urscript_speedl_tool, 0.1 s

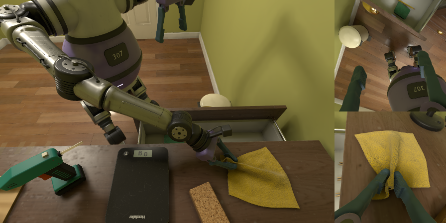R 189 490 188, 78 55 -31, -37 0 -93, 4. L 9 239 535, 0 100 0, -70 0 -71, 100. Camera 710, -2 77 63, 100 3 0

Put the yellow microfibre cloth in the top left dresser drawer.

speedl(in_tool([0.105, -0.025, -0.083, 0.08, -0.11, -0.04]), a=5) # right
rq_move(250) # right
speedl(in_tool([0.000, 0.000, 0.000, 0.00, 0.00, 0.00]), a=5) # left
rq_move(0) # left
